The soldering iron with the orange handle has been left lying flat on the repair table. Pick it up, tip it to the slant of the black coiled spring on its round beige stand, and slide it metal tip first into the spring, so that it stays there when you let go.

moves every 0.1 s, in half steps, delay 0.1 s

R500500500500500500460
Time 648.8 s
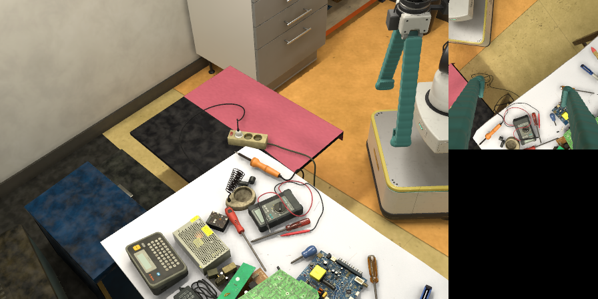C547 R590728482500600500496500400190e665650583

R495502503500502500460
R487504507500502500460
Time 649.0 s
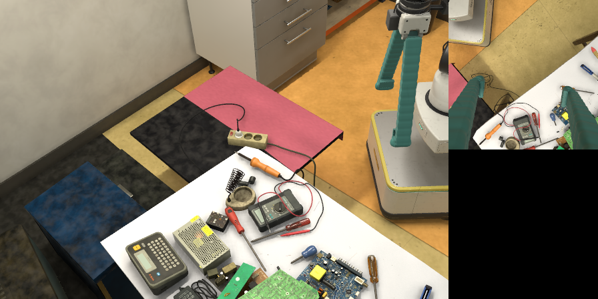C547 R589728482500600500496500400190e665650583

R470512512500506502500
R451522520501510504460
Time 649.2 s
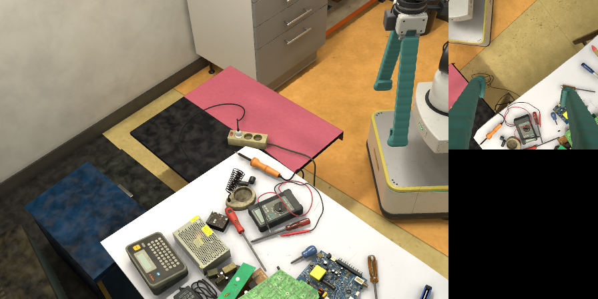C547 R586729483499600500494500400179e664650583

R432532528501512504460
R419536533501514504460
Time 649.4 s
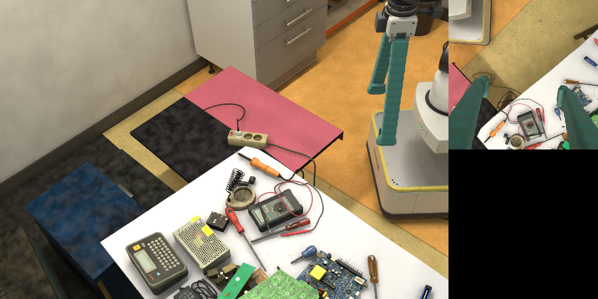C547 R580732486499600500489500401161e661651583

R411540536501518506460
R411544536499518506460
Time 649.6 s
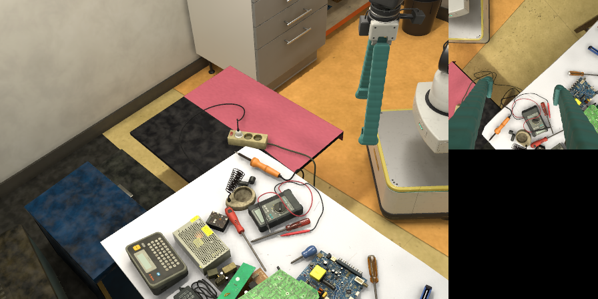C547 R570737490498600501483500401143e657652584

R412546538502518508460
R411546536502518508460
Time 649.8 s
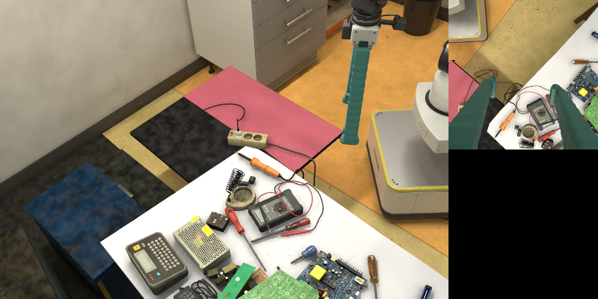C547 R561742494497600501477500403125e653653584

R415548532502518508460
R413550534502518508460
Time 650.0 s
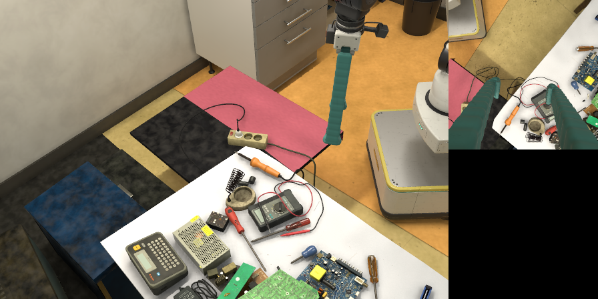C547 R551747498495600501470500405107e649654584

R415554534504518507460
R415556534504516507460
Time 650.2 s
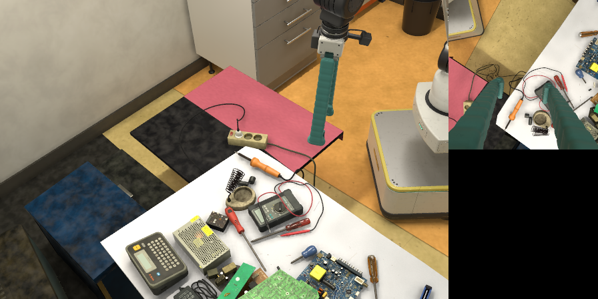C547 R542753501494600503464500407089e644657584

R419560531502516508465
R420564530502518510500
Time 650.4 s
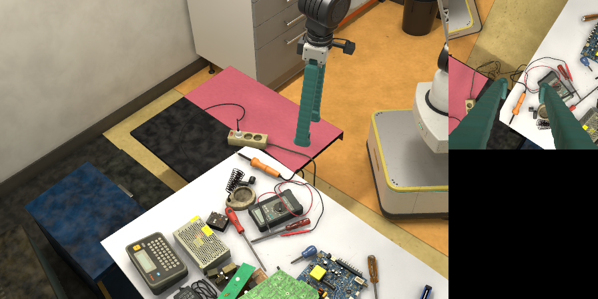C547 R534759505493600504458500409071e640659583

R424568528504518509500
R428570525504518507500
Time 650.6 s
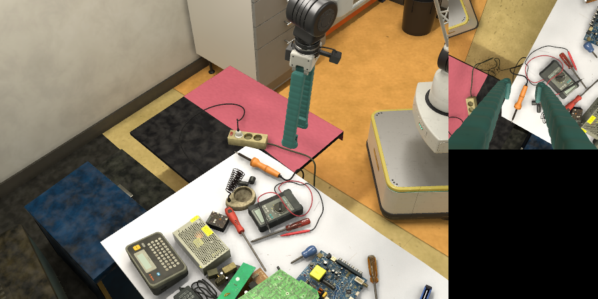C547 R525767508491599505452500412054e635661582

R433572524504518507500
R434580526504518507500
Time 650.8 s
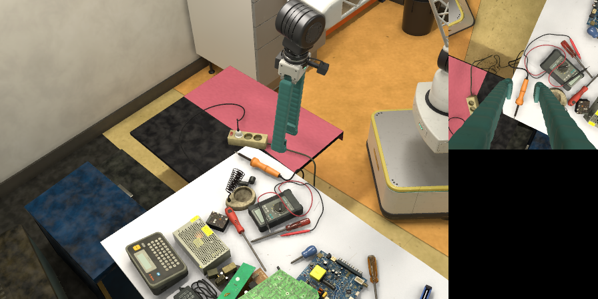C547 R518774511490599507446501416054e630664581

R443586522504516507500
R451590518501516506500
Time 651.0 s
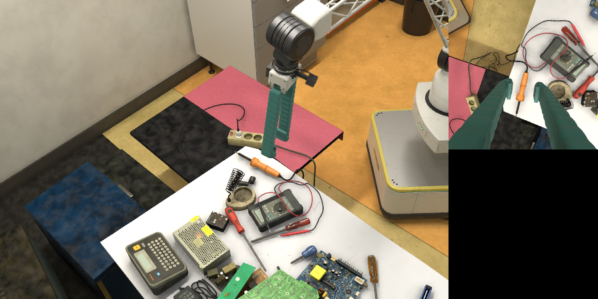C547 R511784513489599509441501419054e626667579

R464584513501514506500
R474574511501510506500
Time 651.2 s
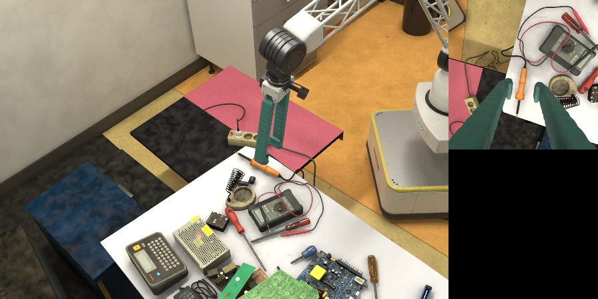C547 R507793515488599510436501423054e622670578

R487556507
R493536506
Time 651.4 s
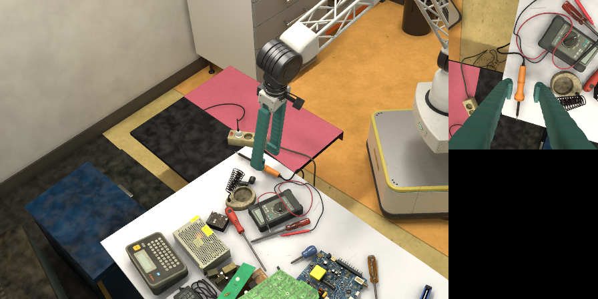C547 R505800515487599511435500424054e621671577

R496520503500500502500
hold
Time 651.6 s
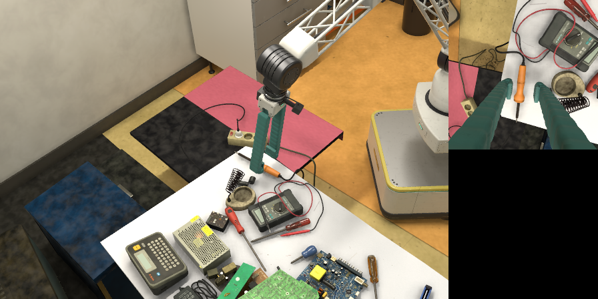C547 R505802516487598511435500424054e621671577

hold
hold
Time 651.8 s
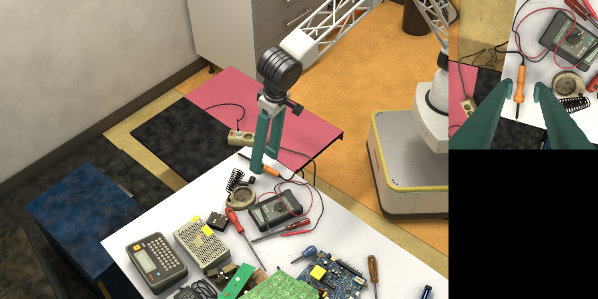C547 R505802516487598511435500424054e621671577

R500500502
R500502508
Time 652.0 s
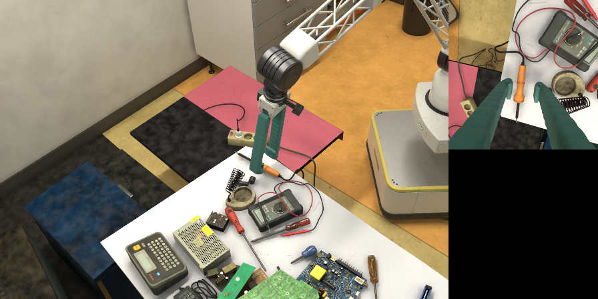C547 R505802516486598511435500424054e621671577

R497508513
R497520515
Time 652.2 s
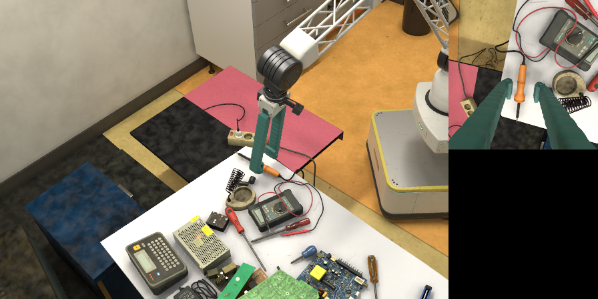C547 R505803517486598511435500424054e621671578

R497534513
R494536509500498500500
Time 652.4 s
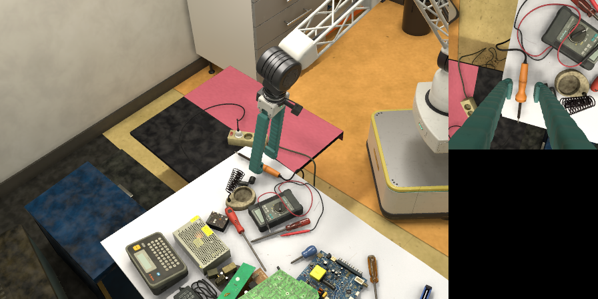C547 R504806519487598511435500424054e620671578

R495532507500498500486
R497524505
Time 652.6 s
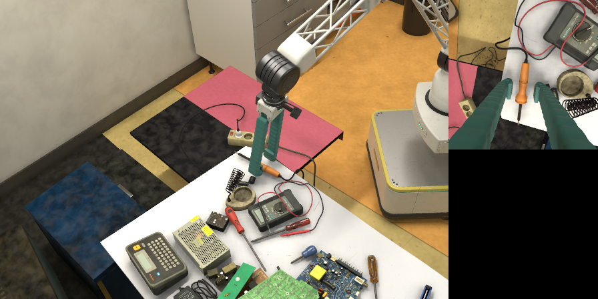C547 R504810519487598511436500424054e619672578

R496514503
R498508502
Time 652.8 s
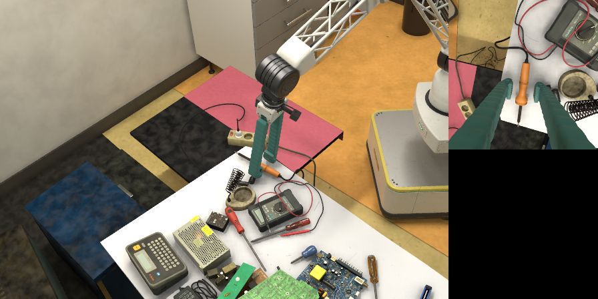C547 R503812519486598511436500423053e619672578

R500502502500500500460
R500500502500500500460
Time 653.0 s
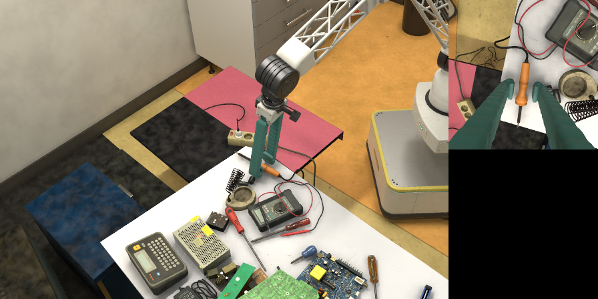C547 R503812520486598511436500423038e619672578

R500498500500500500462
hold
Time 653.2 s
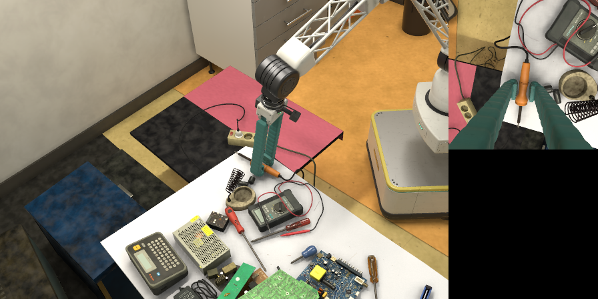C547 R503812520486598511436500423021e619672578

hold
hold
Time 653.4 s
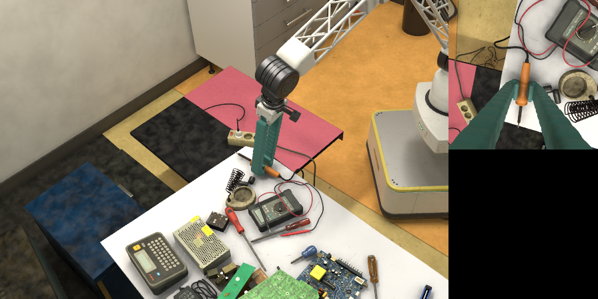C547 R503812520486598511436500423020e619672578

hold
hold
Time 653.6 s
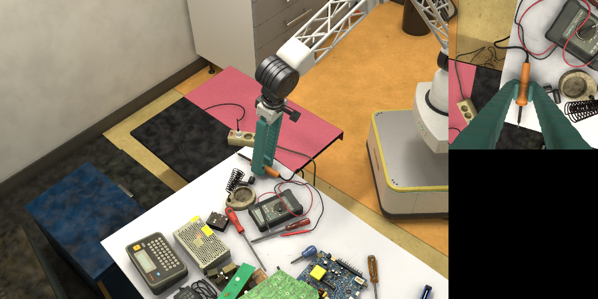C547 R503812520486598511436500423020e619672578

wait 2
R502492502
R503480504
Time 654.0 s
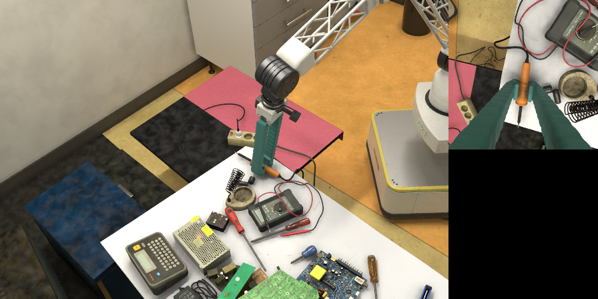C547 R503812520487598511436500423020e619672578

R501462504
R501448504500496500500
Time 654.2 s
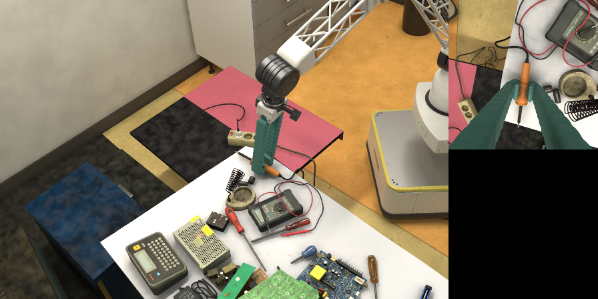C547 R504810520486598511436500423020e620671579

R499436504500486498500
R499430506500476498500
